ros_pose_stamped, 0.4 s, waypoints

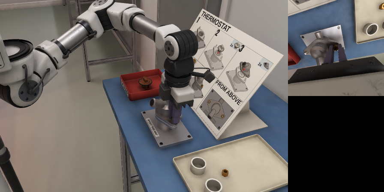R 601 -249 86, 0 0 -100, -22 -98 0, 14. Camera 231 -688 568, 42 69 -58, 86 -52 0
pose: {position: {x: 0.6014, y: -0.2490, z: 0.0861}, orientation: {x: 0.994, y: -0.110, z: 0.001, w: 0.001}}
gripper: {position: 0.0144}

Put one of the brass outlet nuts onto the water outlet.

pose: {position: {x: 0.6014, y: -0.2491, z: 0.0861}, orientation: {x: 0.944, y: -0.329, z: 0.000, w: 0.001}}
gripper: {position: 0.0091}
